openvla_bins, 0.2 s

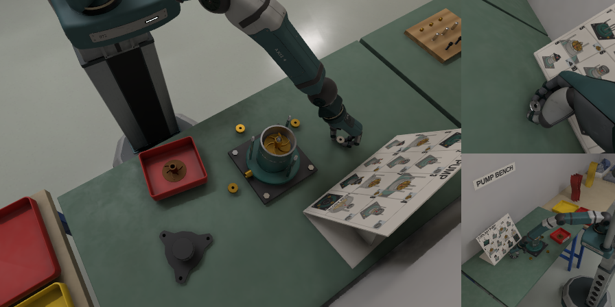R 349 -45 945, 0 45 89, 94 31 -15, 19, tips 15 30 124, 22 65 125, 4 63 124. Base. Camera 837, 0 -45 -89

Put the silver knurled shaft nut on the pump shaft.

128 128 128 128 128 128 11 128 128 128 128 127 128 128 128 128 128 128 128
